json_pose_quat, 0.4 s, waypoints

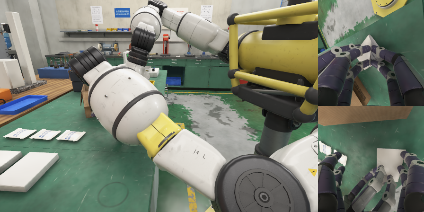R 656 -240 61, 33 2 -94, -94 -4 -33, 202, tips 29 -117 235, 29 116 234, -29 117 235, -29 -116 235. L 611 -173 27, -39 -40 -83, 55 62 -56, 0, tips 30 10 236, 29 -13 236, -29 -13 236, -29 10 236. Camera 698 477 376, -27 -89 -36, -96 29 1
{"right": {"position": [0.656, -0.240, 0.061], "rotation": [0.122, -0.713, 0.681, -0.114], "gripper": 0.202, "thumb": [0.029, -0.117, 0.235], "index": [0.029, 0.116, 0.234], "middle": [-0.029, 0.117, 0.235], "ring": [-0.029, -0.116, 0.235]}, "left": {"position": [0.611, -0.173, 0.027], "rotation": [0.113, -0.342, -0.893, 0.269], "gripper": 0.000, "thumb": [0.030, 0.010, 0.236], "index": [0.029, -0.013, 0.236], "middle": [-0.029, -0.013, 0.236], "ring": [-0.029, 0.010, 0.236]}}

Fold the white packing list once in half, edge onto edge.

{"right": {"position": [0.656, -0.240, 0.059], "rotation": [0.126, -0.712, 0.680, -0.118], "index": [0.029, 0.117, 0.234]}, "left": {"position": [0.611, -0.174, 0.031], "rotation": [0.112, -0.342, -0.893, 0.269], "thumb": [0.030, -0.004, 0.229], "index": [0.029, 0.010, 0.226], "middle": [-0.029, 0.009, 0.226], "ring": [-0.029, -0.012, 0.225]}}
